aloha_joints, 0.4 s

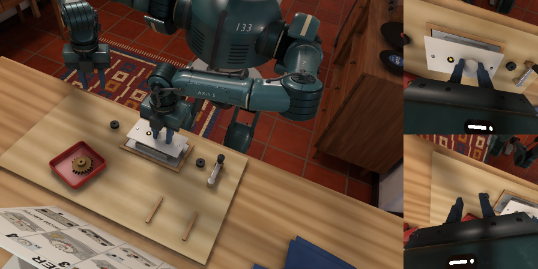R joints 114 67 -99 121 -76 96 -158, 369 -278 135, 0 0 -100, -53 85 0, 37. L joints 104 8 -100 95 103 -81 85, 401 -38 71, 0 0 -100, -1 100 0, 30. Torso joints 359. Base. Camera 875 207 737, -62 -17 -77, -39 91 11
[1.808, 0.147, -1.752, 1.657, 1.792, -1.409, 1.477, 0.27, 1.981, 1.172, -1.731, 2.112, -1.319, 1.679, -2.760, 0.34, 0.359, 0.000, 0.000, 0.000]

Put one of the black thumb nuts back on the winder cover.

[1.805, 0.146, -1.755, 1.658, 1.788, -1.405, 1.480, 0.00, 1.981, 1.172, -1.731, 2.112, -1.319, 1.679, -2.760, 0.34, 0.359, 0.000, 0.000, 0.000]
